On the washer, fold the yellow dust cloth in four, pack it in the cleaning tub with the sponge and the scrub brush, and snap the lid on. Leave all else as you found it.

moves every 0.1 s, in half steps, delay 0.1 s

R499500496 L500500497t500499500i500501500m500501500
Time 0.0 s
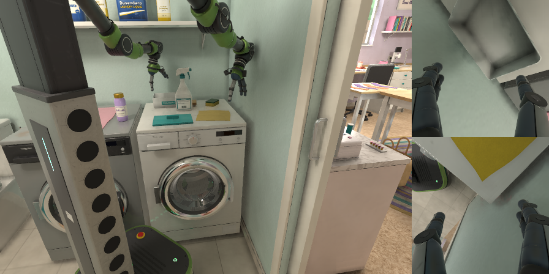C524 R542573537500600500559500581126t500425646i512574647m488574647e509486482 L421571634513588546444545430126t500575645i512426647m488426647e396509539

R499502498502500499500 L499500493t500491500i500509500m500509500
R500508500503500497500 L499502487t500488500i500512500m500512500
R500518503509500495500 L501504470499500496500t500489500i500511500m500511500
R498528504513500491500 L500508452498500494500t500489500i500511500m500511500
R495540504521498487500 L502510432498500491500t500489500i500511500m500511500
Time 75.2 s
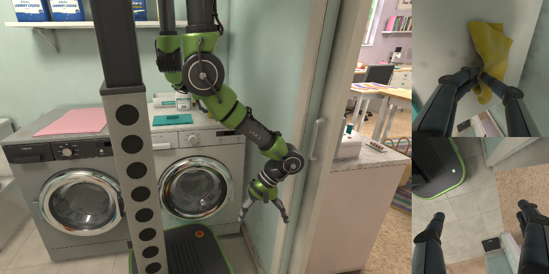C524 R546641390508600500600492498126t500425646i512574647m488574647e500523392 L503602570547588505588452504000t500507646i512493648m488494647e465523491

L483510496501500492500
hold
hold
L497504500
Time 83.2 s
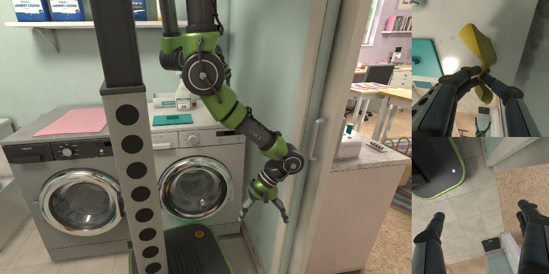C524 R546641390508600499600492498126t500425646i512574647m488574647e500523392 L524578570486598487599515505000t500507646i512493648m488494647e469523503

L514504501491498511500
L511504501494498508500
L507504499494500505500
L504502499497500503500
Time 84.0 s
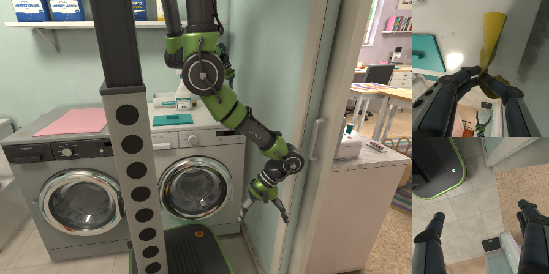C524 R546641390508600499600492498126t500425646i512574647m488574647e500523392 L526578570480596482598521505000t500507646i512493648m488494647e472522508

hold
hold
hold
hold
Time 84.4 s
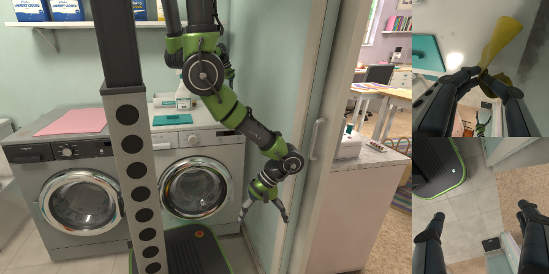C524 R546641390508600499600492498126t500425646i512574647m488574647e500523392 L526578570480596482598521505000t500507646i512493648m488494647e472522508

hold
hold
hold
hold
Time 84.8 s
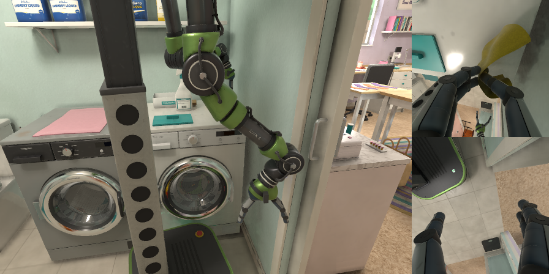C524 R546641390508600499600492498126t500425646i512574647m488574647e500523392 L526578570481596482598521505000t500507646i512493648m488494647e472522508

hold
hold
hold
hold
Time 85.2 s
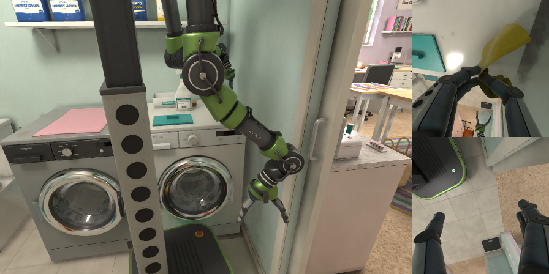C524 R546641390508600499600492498126t500425646i512574647m488574647e500523392 L526578570481596482598521505000t500507646i512493648m488494647e472522508

hold
hold
hold
hold
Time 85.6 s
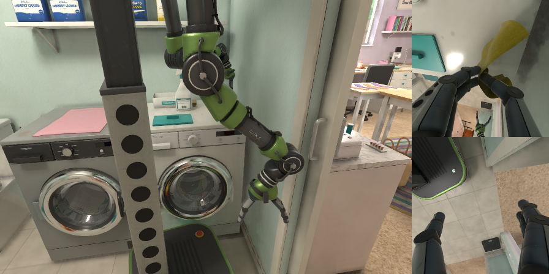C524 R546641390508600499600492498126t500425646i512574647m488574647e500523392 L526578570481596482598521505000t500507646i512493648m488494647e472522508

hold
hold
hold
hold
L499504498502500499500
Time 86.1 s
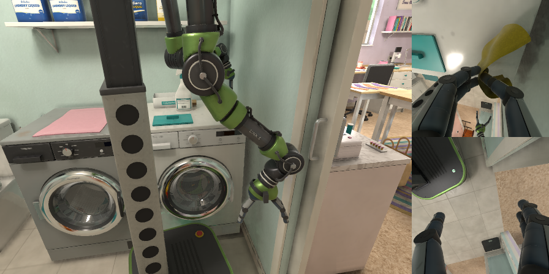C524 R546641390508600499600492498126t500425646i512574647m488574647e500523392 L526578570481596482598521505000t500507646i512493648m488494647e472522508

L499504498503500497500
L500506500505500496500
L502506499505502493500
L502506499506502492500
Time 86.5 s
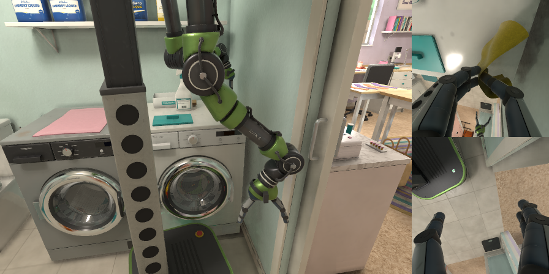C524 R546641390508600499600492498126t500425646i512574647m488574647e500523392 L526578570482597483598519505000t500507646i512493648m488494647e471522507

L502506499506502492500
L503506500509500492500
L503504500509500492500
L503506497509500492500
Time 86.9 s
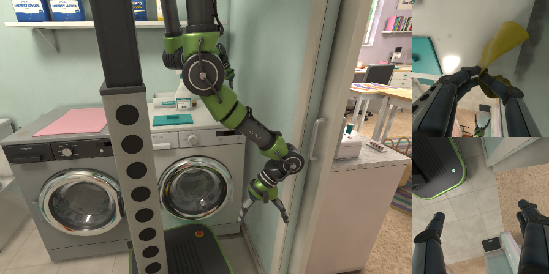C524 R546641390508600499600492498126t500425646i512574647m488574647e500523392 L527578570486598487599515505000t500507646i512493648m488494647e470522504

L503506497508502491500
L502506499508502491500
L503504500508502491500
L502506499508500493500
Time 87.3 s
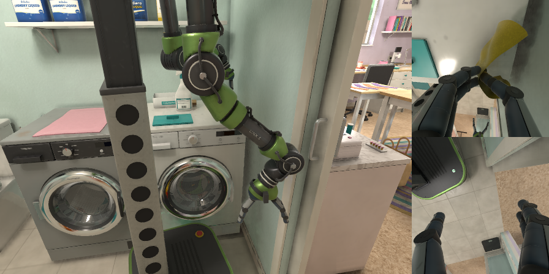C524 R546641390508600499600492498126t500425646i512574647m488574647e500523392 L528578570490599491599510505000t500507646i512493648m488494647e468523502

L502506499508500493500
L502506499506500495500
L503504500506500495500
hold
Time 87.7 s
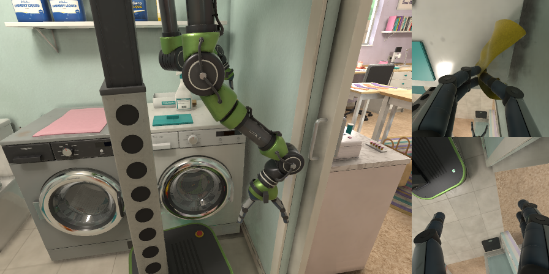C524 R546641390508600499600492498126t500425646i512574647m488574647e500523392 L528579570494600495600507505000t500507646i512493648m488494647e467523500

hold
hold
hold
L499504498
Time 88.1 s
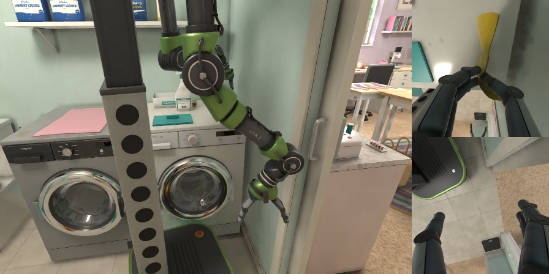C524 R546641390508600499600492498126t500425646i512574647m488574647e500523392 L529579570495600496600505505000t500507646i512493648m488494647e467523499

hold
hold
hold
hold
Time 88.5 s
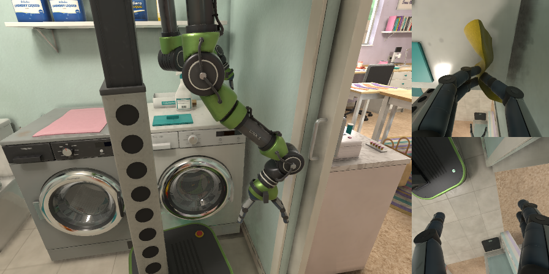C524 R546641390508600499600492498126t500425646i512574647m488574647e500523392 L529579570495600496600505505000t500507646i512493648m488494647e467523499

hold
hold
hold
L499504498500502500500
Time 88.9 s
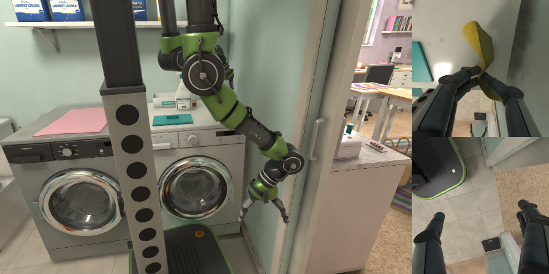C524 R546641390508600499600492498126t500425646i512574647m488574647e500523392 L529579570495600496600505505000t500507646i512493648m488494647e467523499

L496506498500504500500
L496510498502508499500
L493514498502512499500
L490520498502516499500
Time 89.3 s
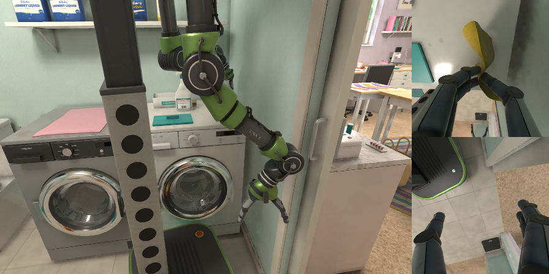C524 R546641390508600499600492498126t500425646i512574647m488574647e500523392 L528579570495600497600505503000t500507646i512493648m488494647e466523499

L487522498502518499500
L483526496502518499500
L478526496502516496500
L472528495503512495500
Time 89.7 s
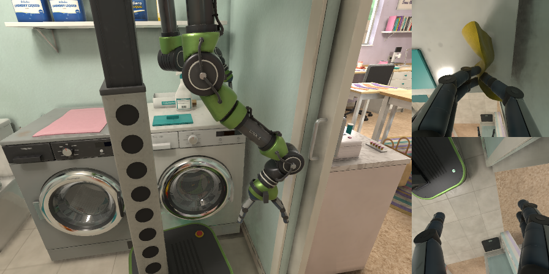C524 R546641390508600499600492498126t500425646i512574647m488574647e500523392 L526582570495600498600505493000t500507646i512493648m488494647e466523499

L469526495502508493500
L469526495501506492500
L468526494501502492500
L466526495501500492500
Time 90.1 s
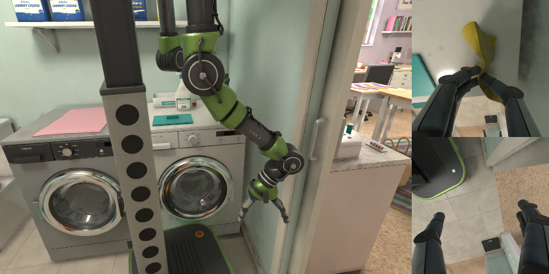C524 R546641390508600500600492498126t500425646i512574647m488574647e500523392 L522586569499600499599501489000t500507646i512493648m488494647e464523496

L466526495501498492500
L465524496501498489500
L466526495501498489500
L465526496502498487500
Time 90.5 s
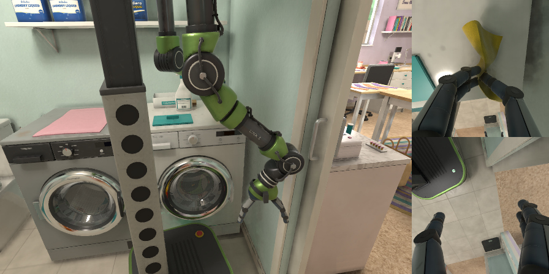C524 R546641390508600500600492498126t500425646i512574647m488574647e500523392 L517589568504600499599496489000t500507646i512493648m488494647e463523492

L466526495501496486500
L466526495501496486500
L466526495500494484500
L466526495501494483500
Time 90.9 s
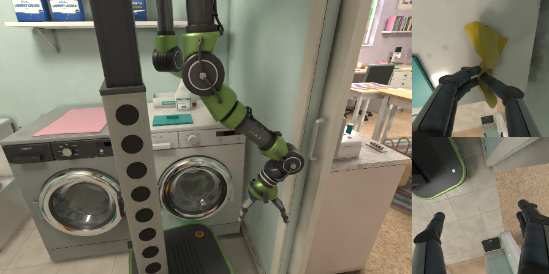C524 R546641390508600500600492498126t500425646i512574647m488574647e500523392 L512593568512599500599488491000t500507646i512493648m488494647e462523489

L468526494503492482500
L468526494503492482500
L468526494501492480500
L468524494501492480500
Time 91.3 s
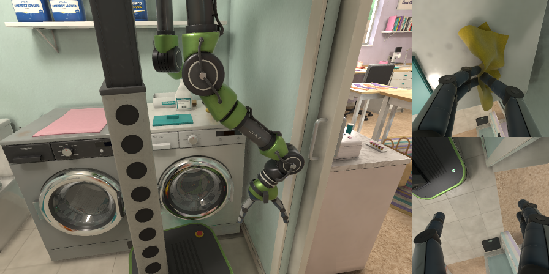C524 R546641390508600500600492498126t500425646i512574647m488574647e500523392 L507596567521598501598479495000t500507646i512493648m488494647e463522486

L468524494503492479500
L469524495503492479500
L471522494503492479500
L472522495501492480500
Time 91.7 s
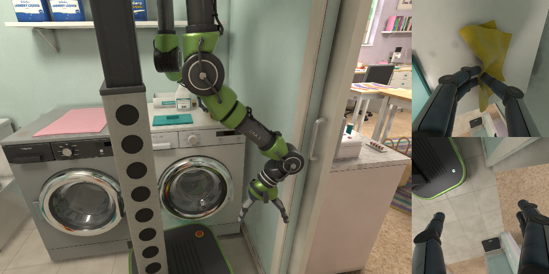C524 R546641390508600500600492498126t500425646i512574647m488574647e500523392 L503599566532595503595468498000t500507646i512493648m488494647e464522484

L472520495501494480500
L475520495503494482500
L479516497502494485500
L485514498502496487500
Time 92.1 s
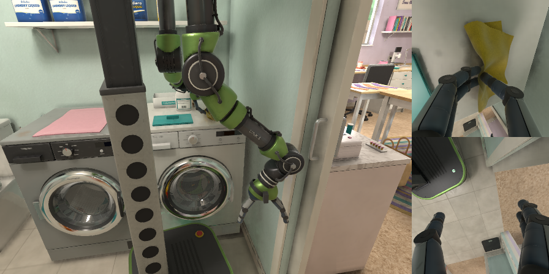C524 R546641390508600500600492498126t500425646i512574647m488574647e500523392 L499602566542591506591458501000t500507646i512493648m488494647e466522485

L487512498501496492500
L493510498500498494500
hold
hold
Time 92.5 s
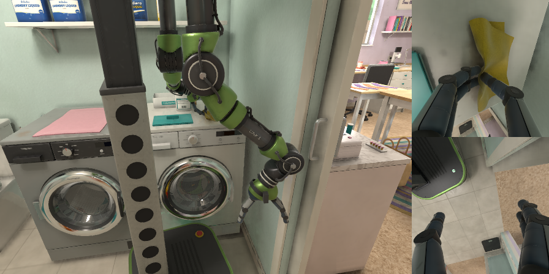C524 R546641390508600500600492498126t500425646i512574647m488574647e500523392 L497603565546588507588453503000t500507646i512493648m488494647e466522485

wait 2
Lt500498498i500502498m500500499
Lt500510499i500490499m500489500
Lt500518500i500483499m500482500
Lt500519500i500482500m500482500
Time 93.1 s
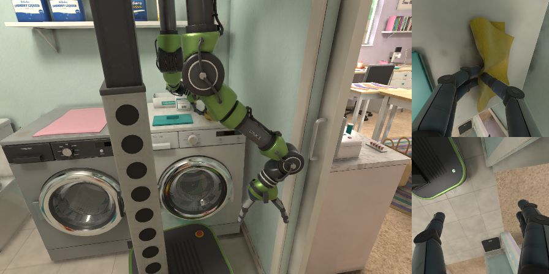C524 R546641390508600500600492498126t500425646i512574647m488574647e500523392 L497603565546588507588453503005t500511645i512490646m488489646e466522485

Lt500512500i500488500
Lm500495500
Lt500501500
hold
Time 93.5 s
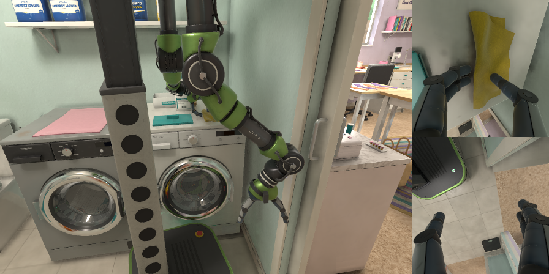C524 R546641390508600500600492498126t500425646i512574647m488574647e500523392 L497603565546588507588453503035t500527645i512475646m488475647e466522485

hold
L497502500
L494500500
L490498498
L485490498500502506500
L480480496499504511500
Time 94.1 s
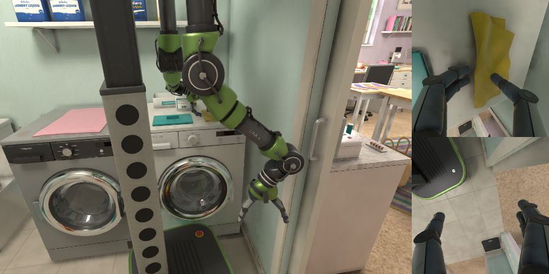C524 R546641390508600499600492498126t500425646i512574647m488574647e500523392 L496602565545589507589454503035t500527645i512475646m488475647e466522485

L476468494497508518500
L478462493497510524500
L482458495497514527500
L490460495497516527500
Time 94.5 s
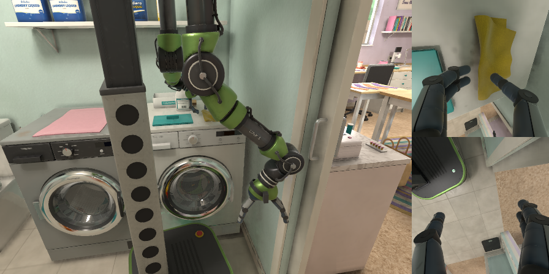C524 R546641390508600500600492498126t500425646i512574647m488574647e500523392 L492596564535594503594466498035t500527645i512475646m488475647e466522482

L499462496498518525500
L507464496498518525500
L511464498498518525500
L514466498498518525500
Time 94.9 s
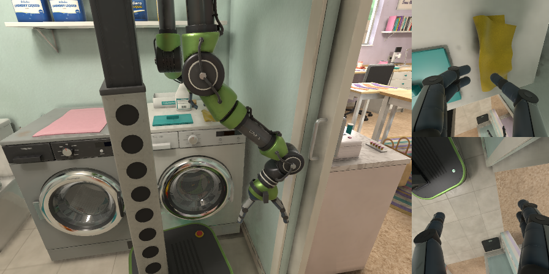C524 R546641390508600499600492498126t500425646i512574647m488574647e500523392 L493590563521598500597479489035t500527645i512475646m488475647e465522481

L516468497500518524500
L514472495501516520500
L510478496500514516500
L506486498501510510500
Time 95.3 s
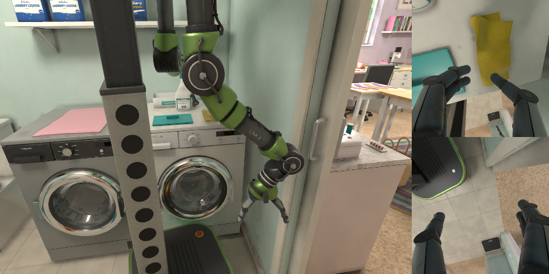C524 R546641390508600499600492498126t500425646i512574647m488574647e500523392 L495585563511599499598489481035t500527645i512475646m488475647e463522482

L504494499500506506500
hold
hold
hold
